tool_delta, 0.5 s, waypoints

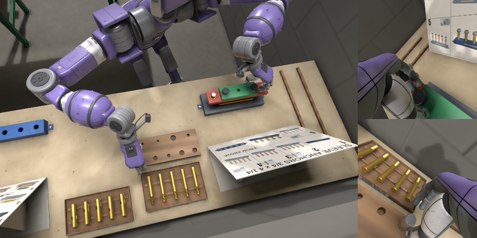R -113 838 108, 0 100 0, 24 0 -97, 41, tips 15 19 124, 24 75 125, 6 75 125, -10 40 66. L 345 783 402, -1 100 -1, -97 0 23, 42, tips 15 -18 124, 24 -75 125, 7 -75 125, -10 -40 66. Base. Camera 920, 4 95 31, 100 -4 0

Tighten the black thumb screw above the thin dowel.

R500500501500500500501t500500500i500500500r500500499 L499500500501498400501t500500500m500500500r500499500 B500500500
